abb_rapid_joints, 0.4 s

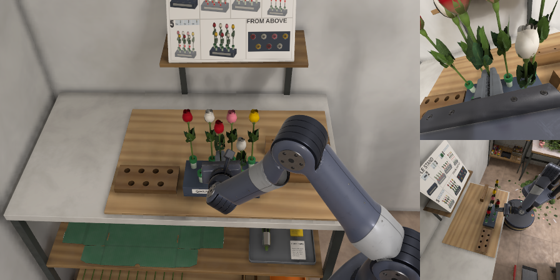R joints -23 50 92 79 -59 -39, 634 36 987, 74 -60 -31, -63 -77 0, 4. Torso joints 529. Base. Camera -80 624 2014, 55 -42 -72, -65 -76 -5
MoveAbsJ [-22.5,50.2,91.9,78.8,-58.8,-39.3], vmax, fine, tool0;
g_MoveTo 4.1;
Set_torso [528.8];
Set_base [0.0,0.0,0.0];

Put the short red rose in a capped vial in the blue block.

MoveAbsJ [-22.6,51.8,91.8,78.0,-59.1,-37.7], vmax, fine, tool0;
g_MoveTo 0.1;
Set_base [-0.1,-0.2,0.0];
